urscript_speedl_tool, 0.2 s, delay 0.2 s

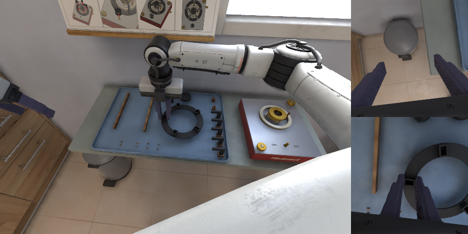R -43 466 371, 0 100 0, 99 0 -10, 21. L -447 376 315, 3 95 31, 99 0 -10, 93. Base. Head -20 52. Camera 520, 0 79 62, 100 0 0

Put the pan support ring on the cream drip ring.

speedl(in_tool([0.001, 0.040, -0.077, 0.00, 0.00, 0.00]), a=5) # right
rq_move(254) # right
speedl(in_tool([0.000, 0.000, 0.000, 0.00, 0.00, 0.00]), a=5) # left
rq_move(69) # left
set_base([0.000, 0.000, 0.00])
set_head([0.00, 0.00])
